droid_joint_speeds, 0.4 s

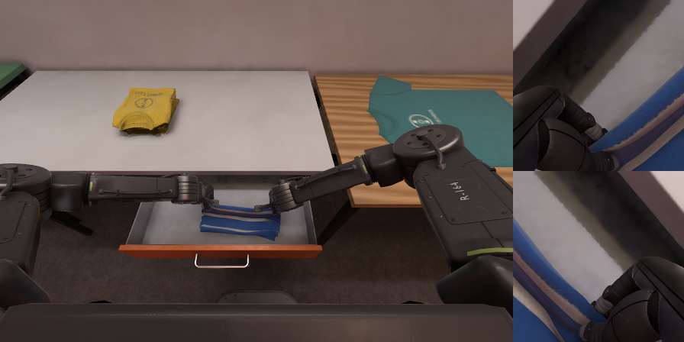R joints 78 23 -126 103 38 -56 102, 421 -61 747, -25 -3 -97, 96 10 -25, 0, tips 13 31 105, 18 42 105, 4 41 106, -11 38 102, -23 40 92. L joints 68 46 -112 105 36 -52 78, 438 170 747, -25 3 -97, -96 13 26, 1, tips 13 -29 105, 19 -42 106, 4 -42 106, -10 -38 102, -23 -40 92. Torso joints 741. Base. Head 0 54. Camera 127 1 1401, 58 0 -81, 0 -100 0

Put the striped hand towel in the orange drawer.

[-0.07, -0.03, 0.04, -0.17, 0.11, 0.09, -0.14, 1.00, 0.000, 0.000, 0.000, 0.000, 0.000, 0.000, 0.000, 0.000, 0.000, 0.000, 0.000, 0.000, 0.000, 0.000, 0.000, -0.01, -0.10, -0.02, -0.20, 0.15, 0.08, -0.11, 1.00, 0.000, 0.000, 0.000, 0.000, 0.000, 0.000, 0.000, 0.000, 0.000, 0.000, 0.000, 0.000, 0.000, 0.000, 0.000, -0.004, 0.000, 0.000, 0.000, 0.00, 0.00]
